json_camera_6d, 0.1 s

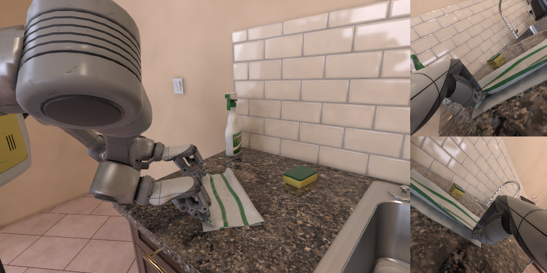R 0 191 578, 56 77 30, 82 -57 -4, 0, tips 17 41 135, 18 53 135, 7 49 68, -11 46 60. L -15 126 800, 58 75 31, -80 60 4, 0, tips 18 -47 134, 18 -58 136, 7 -49 68, -11 -47 60. Camera 1284, -7 -96 -28
{"right": {"position": [0.000, 0.191, 0.578], "rotation": [-0.141, -0.266, 0.954, 0.817, -0.575, -0.040], "gripper": 0.000, "thumb": [0.017, 0.041, 0.135], "index": [0.018, 0.053, 0.135], "middle": [0.007, 0.049, 0.068], "ring": [-0.011, 0.046, 0.060]}, "left": {"position": [-0.015, 0.126, 0.800], "rotation": [0.160, 0.267, -0.950, -0.796, 0.605, 0.036], "gripper": 0.000, "thumb": [0.018, -0.047, 0.134], "index": [0.018, -0.058, 0.136], "middle": [0.007, -0.049, 0.068], "ring": [-0.011, -0.047, 0.060]}}

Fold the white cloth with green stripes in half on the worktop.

{"right": {"position": [0.000, 0.191, 0.578], "rotation": [-0.141, -0.266, 0.954, 0.810, -0.585, -0.043], "gripper": 0.000, "thumb": [0.020, 0.071, 0.122], "index": [0.023, 0.028, 0.121], "middle": [0.007, 0.049, 0.068], "ring": [-0.011, 0.046, 0.061]}, "left": {"position": [-0.016, 0.127, 0.800], "rotation": [0.221, 0.261, -0.940, -0.746, 0.666, 0.010], "gripper": 0.000, "thumb": [0.021, -0.071, 0.121], "index": [0.023, -0.031, 0.122], "middle": [0.007, -0.049, 0.068], "ring": [-0.011, -0.046, 0.060]}}
